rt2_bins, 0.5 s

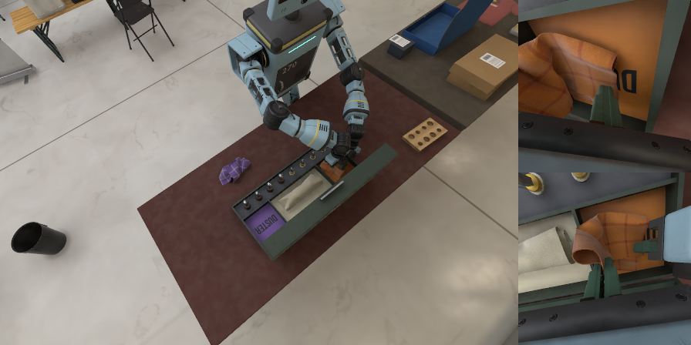R 585 -172 909, 0 0 -100, 0 100 0, 3. L 601 -99 830, 28 -47 -84, 40 85 -34, 0. Base. Camera 887 -754 2036, -40 21 -89, 60 79 -9

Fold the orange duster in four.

0 128 128 128 128 128 128 255 131 128 128 127 126 128 255 128 128 128
